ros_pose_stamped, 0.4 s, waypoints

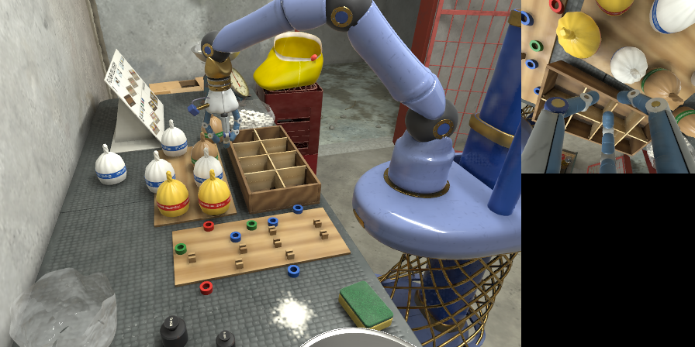R 520 -232 166, -2 0 -100, 2 -100 0, 31, tips 0 -24 146, 20 12 146, -20 11 146. Base. Camera 618 690 632, -18 -83 -53, -98 22 -1
pose: {position: {x: 0.5198, y: -0.2325, z: 0.1663}, orientation: {x: 1.000, y: 0.010, z: -0.011, w: 0.002}}
gripper: {position: 0.0306}
thumb: {thumb_x: 0.0000, thumb_y: -0.0236, thumb_z: 0.1464}
index: {index_x: 0.0203, index_y: 0.0122, index_z: 0.1465}
middle: {middle_x: -0.0196, middle_y: 0.0115, middle_z: 0.1461}
base: {forward: 0.0000, left: 0.0000, turn_left: 0.000}

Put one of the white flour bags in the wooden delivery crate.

pose: {position: {x: 0.5723, y: -0.2543, z: 0.1741}, orientation: {x: 1.000, y: 0.010, z: -0.001, w: 0.001}}
thumb: {thumb_x: 0.0000, thumb_y: -0.0243, thumb_z: 0.1464}
index: {index_x: 0.0198, index_y: 0.0120, index_z: 0.1464}
middle: {middle_x: -0.0194, middle_y: 0.0113, middle_z: 0.1459}
base: {forward: 0.0001, left: 0.0001, turn_left: 0.000}
